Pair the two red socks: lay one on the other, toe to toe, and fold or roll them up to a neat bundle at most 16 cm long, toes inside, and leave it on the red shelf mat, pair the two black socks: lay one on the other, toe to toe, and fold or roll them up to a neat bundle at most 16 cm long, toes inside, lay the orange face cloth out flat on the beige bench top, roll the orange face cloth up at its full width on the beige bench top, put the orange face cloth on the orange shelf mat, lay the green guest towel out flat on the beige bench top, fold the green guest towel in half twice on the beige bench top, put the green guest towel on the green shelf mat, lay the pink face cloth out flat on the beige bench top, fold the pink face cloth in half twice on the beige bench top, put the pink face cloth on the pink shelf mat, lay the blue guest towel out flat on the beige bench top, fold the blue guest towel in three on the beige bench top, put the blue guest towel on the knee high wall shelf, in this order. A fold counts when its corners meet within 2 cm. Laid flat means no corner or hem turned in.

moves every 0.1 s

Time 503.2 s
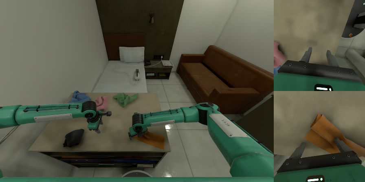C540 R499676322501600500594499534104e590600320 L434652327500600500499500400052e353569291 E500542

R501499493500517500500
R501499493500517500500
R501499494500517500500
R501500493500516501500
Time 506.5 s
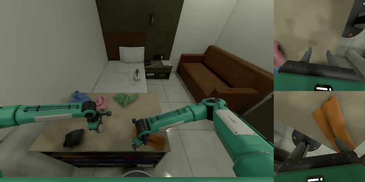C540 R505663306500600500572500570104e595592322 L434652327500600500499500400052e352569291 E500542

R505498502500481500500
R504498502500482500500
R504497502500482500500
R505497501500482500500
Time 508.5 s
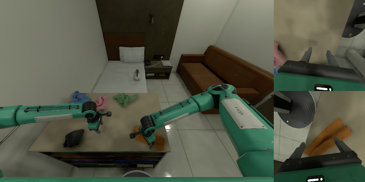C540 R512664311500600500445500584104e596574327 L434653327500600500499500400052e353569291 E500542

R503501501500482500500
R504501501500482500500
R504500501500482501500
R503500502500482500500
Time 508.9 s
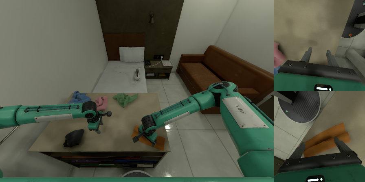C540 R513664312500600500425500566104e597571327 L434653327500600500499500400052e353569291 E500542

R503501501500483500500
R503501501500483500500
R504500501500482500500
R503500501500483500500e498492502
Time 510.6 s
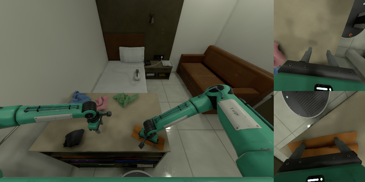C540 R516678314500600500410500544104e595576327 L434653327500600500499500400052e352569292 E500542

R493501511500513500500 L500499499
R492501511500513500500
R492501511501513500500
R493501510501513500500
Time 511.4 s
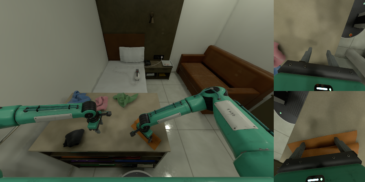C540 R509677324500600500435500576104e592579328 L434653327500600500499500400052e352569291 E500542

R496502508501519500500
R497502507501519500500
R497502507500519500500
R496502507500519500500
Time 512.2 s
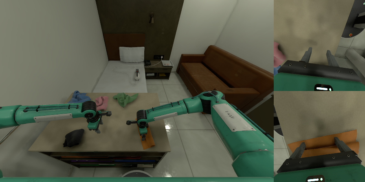C540 R506677330500600500481500598104e591584327 L434652327500600500499500400052e352569291 E500542

R497501507500519500500e496505500
R497501507501517500500e496504500 L501499499
R498501504500511500500e498503500
hold
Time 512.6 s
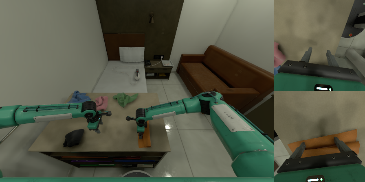C540 R504677333500600500504500600104e589585326 L434652327500600500499500400052e352569291 E500542

hold
hold
R500501503500508500500
R498501505500515500500
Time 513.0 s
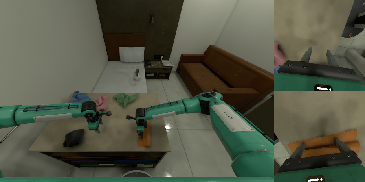C540 R504677334500600500512500599104e589586326 L434652327500600500499500400052e352569291 E500542

R497501504500518500500
R498501500500519500500
R500501498500519500500
R500501497500519500500
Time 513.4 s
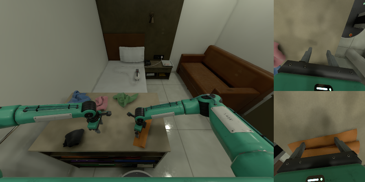C540 R503677334500600500538500592104e589589325 L434652327500600500499500400052e352569291 E500542

R500501497500519500500
R499501498500519500500e498505498
R499501498500518500500
R499502498500518500500
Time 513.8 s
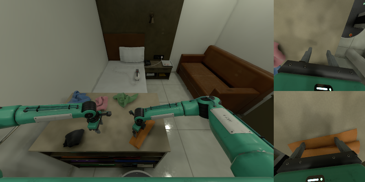C540 R502677334500600500559500581104e589591324 L434652327500600500499500400052e352569291 E500542

R500501497500519500500
R500501497500519500500
R499501498500519500500
R499501498500519500500
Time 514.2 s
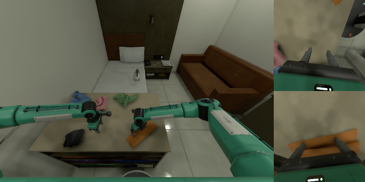C540 R501677333500600500581500559104e589594323 L434652327500600500499500400052e352569291 E500542

R499501498500519500500
R500501497500518500500e499505499
R500501493500517500500
R500501490500515500500
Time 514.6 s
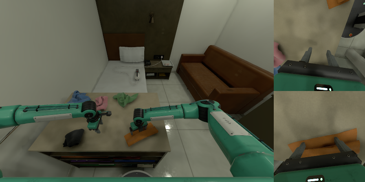C540 R501677331500600500593500537104e590596322 L434652327500600500499500400052e352569291 E500542

R500501488500514500500
R501501488500514500500
R501501488500514500500
R501501488500515500500
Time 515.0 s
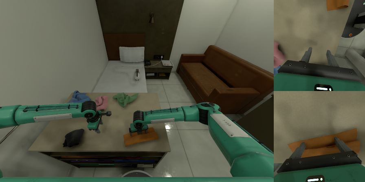C540 R500677327500600500599500517104e590599320 L434652327500600500499500400052e352569291 E500542

R501501488500515500500
R501501489500513500500
R501501492499508500500
hold
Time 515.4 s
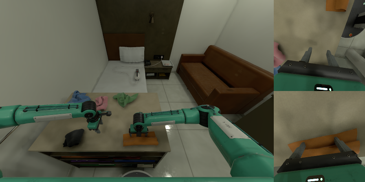C540 R500677324500600500600500501104e591602319 L434652327500600500499500400052e352569291 E500542

hold
hold
R501501493
R501501486500501500500e499500499
R501501483
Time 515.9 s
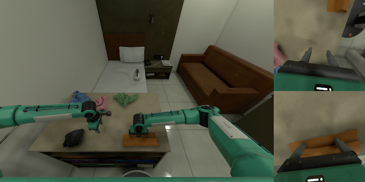C540 R500677322500600500600500501104e591603318 L434652327500600500499500400052e352569291 E500542

R501501483500501500500
R502501484
R502501484500501500500
R501502484500502500500
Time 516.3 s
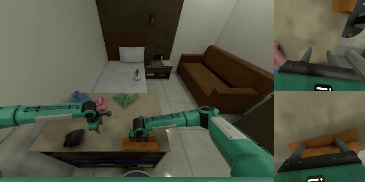C540 R500677315500600500600500499104e591605317 L434653327500600500499500400052e352569291 E500542

R501502484
R501501488
hold
R502495498
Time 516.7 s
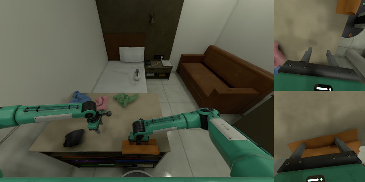C540 R500677311500600500600500498104e591606316 L434653327500600500499500400052e352569291 E500542

R502487498
R503473499e503486507
R505465500
R504474500
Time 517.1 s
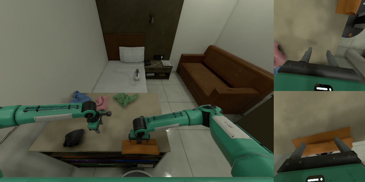C540 R501667311500600500600500498104e593601319 L434652327500600500499500400052e352569291 E500542

hold
hold
hold
hold
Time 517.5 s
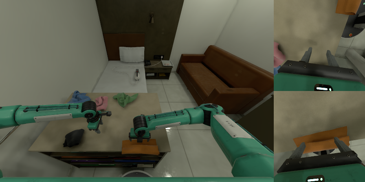C540 R502665311500600500600500498104e594600319 L434652327500600500499500400052e352569291 E500542

R505497498500493500497 L505499497500500500505
R510495497500485500494 L510499495500499500504
R512495496500482500500 L512499495
R512495495500483500491 L511499495
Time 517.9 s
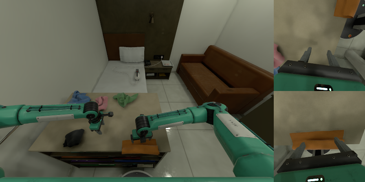C540 R505663310500600500598500519102e596597319 L437652325500600500500500400056e354570293 E500542

R512495496500483500500 L510499495
R512495496500482500497 L510499494500499500503
R511495496500482500500e508486503 L511500494
R511495496500483500497 L511500494
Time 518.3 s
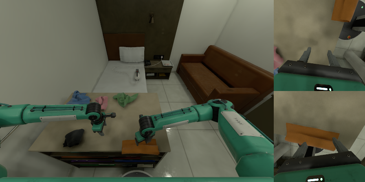C540 R510661309500600500590500544089e600592320 L441652323500600500501500400059e356571296 E500542

R511495496500483500500 L511499495
R511495496500483500497 L511499495500499500503
R511495496500482500500 L511499494
R511495496500482500497 L510499495e508500509
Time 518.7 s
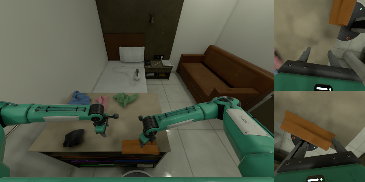C540 R514659308500600500577500563086e604587319 L445652321500600500502500400062e358572299 E500542

R511495496500483499500 L510499495
R511495497500483499497 L511500494500499500504
R511496496500483500500 L513500492
R510497495501483500500 L515501490501500500500
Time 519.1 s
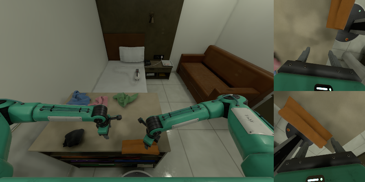C540 R518658306500600500558500581080e608583319 L450652319500600500503500400066e362573302 E500542

R508498493503484499500e503491501 L519502487503500500500
R506500491505485498495e498493503 L523503483506501500500
R505501489506486498500e496497503 L525505479507501500500
R505501488507487498497e496499502 L527506477507501500500
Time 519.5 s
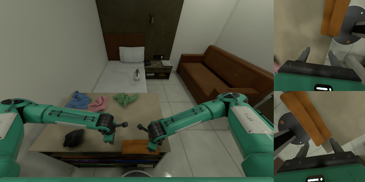C540 R521658303502600508535492593072e608581320 L461655311500600508502508400066e369578308 E500542

R504501488507487499500e495500503 L528506477507501500500
R504501488507486498497e495501503 L529506477507501500500
R504502488507486498500e494502503 L528506477507501500500
R504501488507487498497 L527505477507501500500
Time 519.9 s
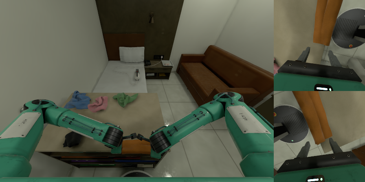C540 R523659298502598519515481597066e605581321 L473657302500598519500519402066e383587315 E500542

R504503489507487498500 L525507478507501500500
R503504491507487498500 L522508482508501500500
R502507493511492498500 L515510486511500501500
R501509495515497499500 L509511491515500501500
